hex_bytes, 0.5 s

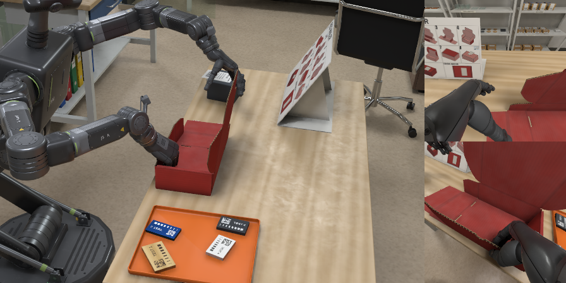R -112 978 1444, -14 91 39, 98 17 -5, 0, tips 15 40 124, 20 53 125, 4 53 125, -13 51 121, -28 50 109. L 71 860 1707, -9 83 -55, -97 -19 -13, 96, tips 15 13 123, 21 -106 124, 4 -108 125, -12 -108 121, -29 -108 100. Base. Camera 1017, 2 53 85, 100 -4 0

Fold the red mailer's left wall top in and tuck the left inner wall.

800800800800800800FFF8008008008008008008008008008008008008008008007BD6A18D97E280B7AD1FA7F57558077FE88380C80186F7FC80087C803800875840800800800
